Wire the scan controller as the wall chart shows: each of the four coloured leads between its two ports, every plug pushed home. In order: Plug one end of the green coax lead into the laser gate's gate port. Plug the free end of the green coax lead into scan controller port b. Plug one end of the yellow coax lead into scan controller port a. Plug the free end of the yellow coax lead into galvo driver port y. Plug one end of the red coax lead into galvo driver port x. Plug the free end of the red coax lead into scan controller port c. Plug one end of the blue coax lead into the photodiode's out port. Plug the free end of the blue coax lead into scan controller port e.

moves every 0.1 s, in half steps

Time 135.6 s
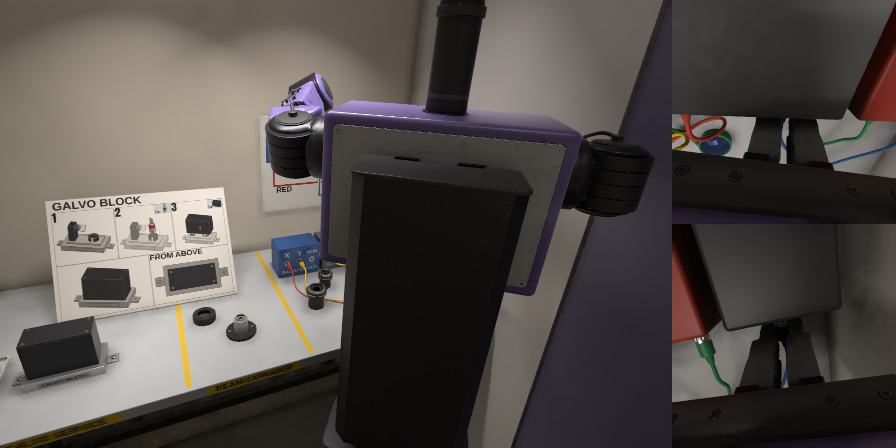C524 R576646540507597522589485542012e596549460 L540647523520598508589479540012e485526492

hold
R503500501500502500516 L502498496500502500516
hold
hold
R499500498
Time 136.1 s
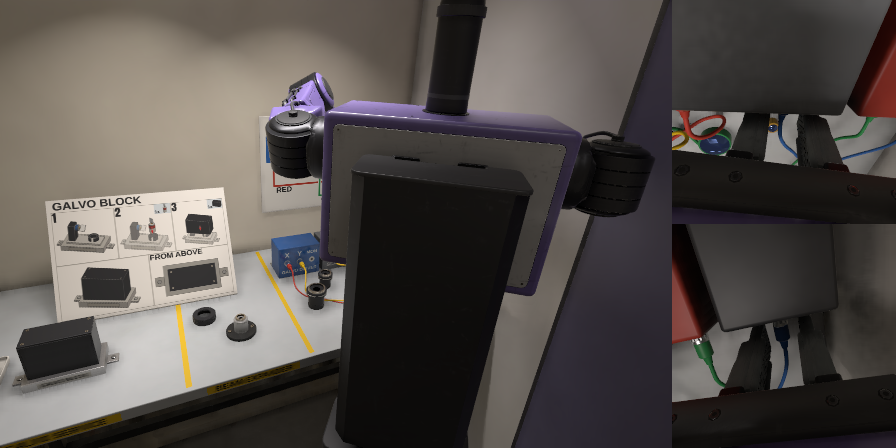C524 R576646540507597522590485541028e596549460 L541647523520598507590479539028e485526492

R497494499 L497494499
R496482500 L496482500
R498458501 L496458500
R499428498 L497428499
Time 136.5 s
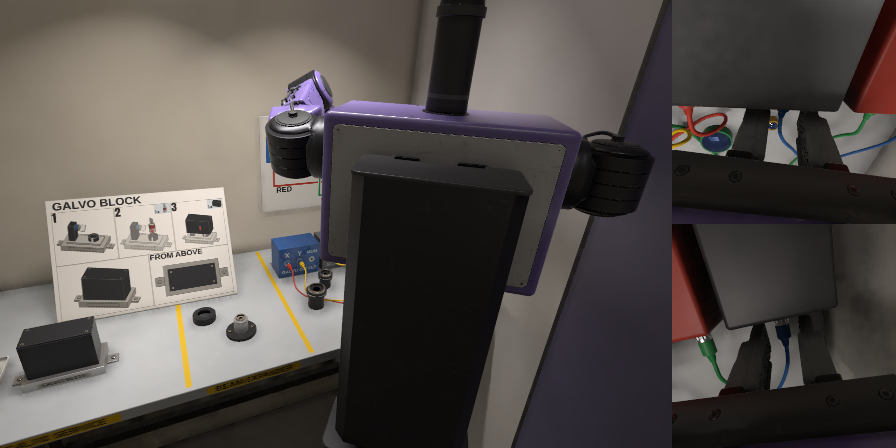C524 R576644540507597522590485541028e597547460 L540644523520598507590479539028e484524491

R498402497503500501532 L498398497502500499532
R496382493506500499500e516380496 L492378491506500499500e471402466
R490376487512500498500e508368486 L486368483512500498500
R486380480519500496500e500364475 L479364475520500498500
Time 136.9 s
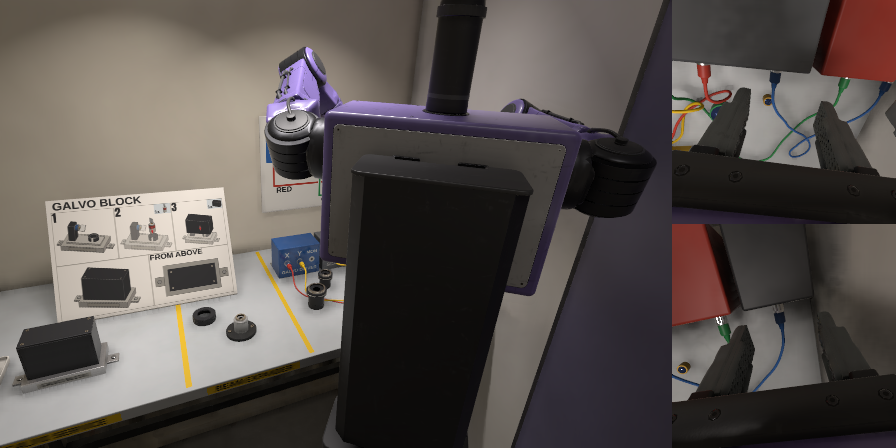C524 R575627539507597525590483541060e600529460 L540627522521597510589477538060e479510487

R482386473524502498500e492366466 L473362469526500497500
R481392471526502497500 L469364467530502497500
R480394470527502499500e484386452 L468366463530502497500
R481396471526502497500e484398447 L468370463530502497500
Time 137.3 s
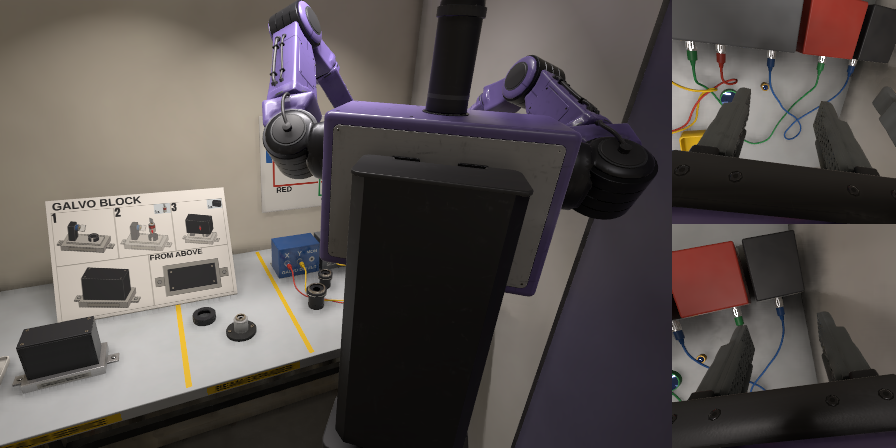C524 R572609535509592538590476537060e598509454 L535605517523594525589469534060e476489472

R482402473524502498500e492412449 L468380465527500499500
R483414478521502497500e491428452 L474396471524500498500
R487434482517500497500 L480420477518500499500
R491456489511500499500 L486446487513500499500
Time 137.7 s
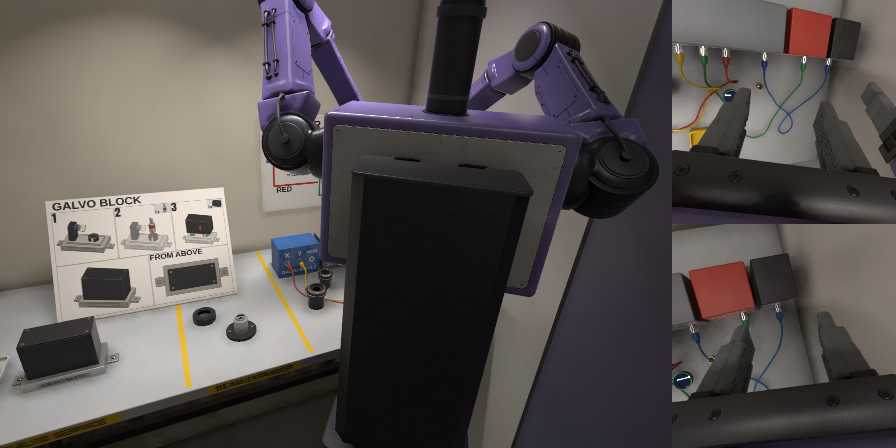C524 R569595531511586550590470533060e596496446 L531587512525589538588463528060e473476454

R494474494506500499500e500480484 L492468493
R497488499
L500494500
hold
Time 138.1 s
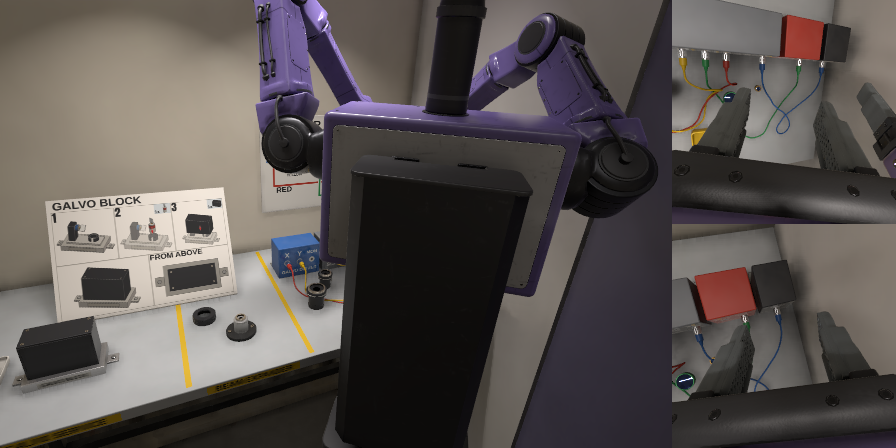C524 R569592531511585552589469532060e596493444 L529583511525588541588462527060e471474450

hold
hold
hold
hold
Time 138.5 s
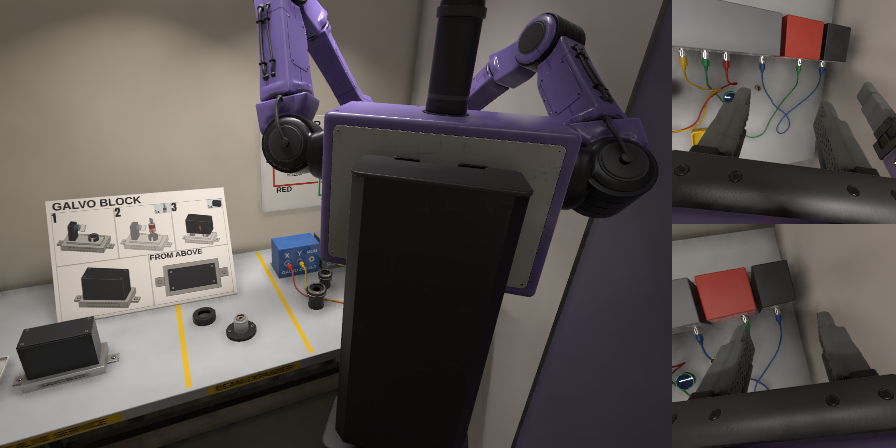C524 R569592531511585552589469532060e596493444 L530583511525588541588462527060e471474450

hold
hold
hold
hold
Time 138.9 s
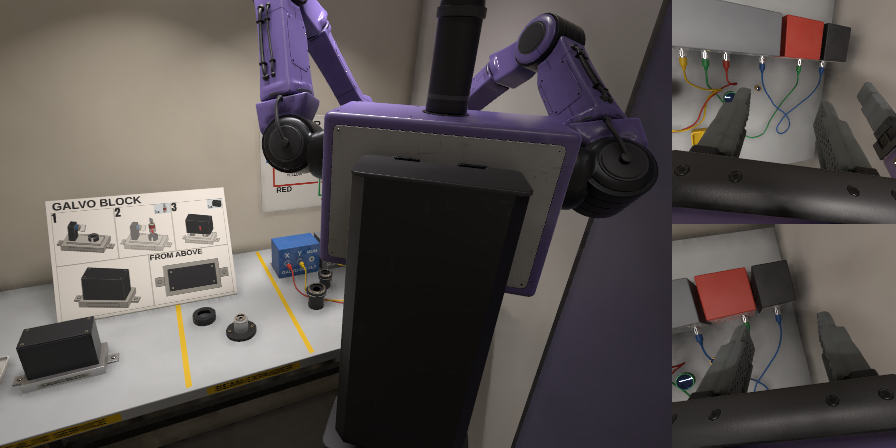C524 R569592531511585552589469532060e596493444 L530583511525588541588462527060e471474450

done
